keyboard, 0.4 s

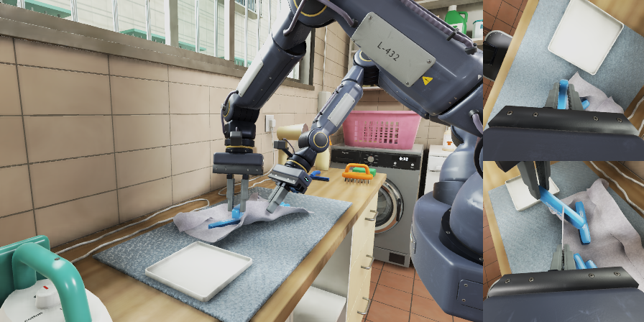R 77 251 737, -56 74 -36, -53 0 85, 2. L -9 215 638, -4 97 -23, -99 0 17, 17. Base. Camera 305, 0 17 99, 100 -1 0

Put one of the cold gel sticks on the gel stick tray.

R> d11 r7 s9 e2 x2 L> d8 s1 q8 x7
